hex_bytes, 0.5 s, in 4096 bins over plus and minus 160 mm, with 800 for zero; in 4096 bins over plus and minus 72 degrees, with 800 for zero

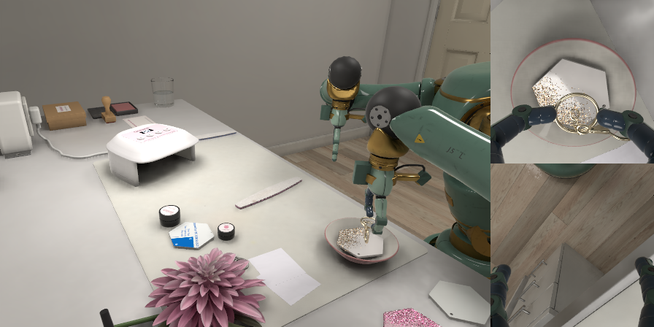R 210 304 756, 0 100 0, -24 0 -97, 83, tips 0 -50 96, 0 49 97. L 193 300 447, 0 100 0, -12 0 -99, 24, tips 0 21 84, 0 -15 85. Camera 350, 1 41 91, 100 -2 0

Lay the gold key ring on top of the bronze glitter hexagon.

8008008008008008000008008008008008008007E87F892A7F77FA801E24800800800800800800
